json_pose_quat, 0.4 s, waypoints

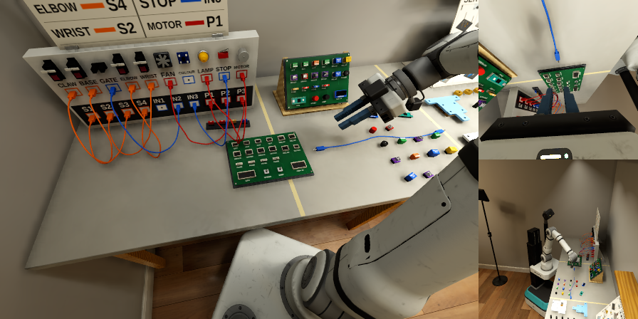R 443 53 122, -30 60 -74, -90 -45 0, 21. Base. Head 21 56. Camera -10 175 498, 52 20 -83, 36 -93 0
{"arm": {"position": [0.443, 0.053, 0.122], "rotation": [0.190, -0.793, 0.491, 0.307], "gripper": 0.021}, "base": [0.000, 0.000, 0.000], "head": [0.365, 0.976]}

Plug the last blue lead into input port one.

{"arm": {"position": [0.454, 0.035, 0.085], "rotation": [0.183, -0.807, 0.459, 0.324]}, "head": [0.364, 0.976]}
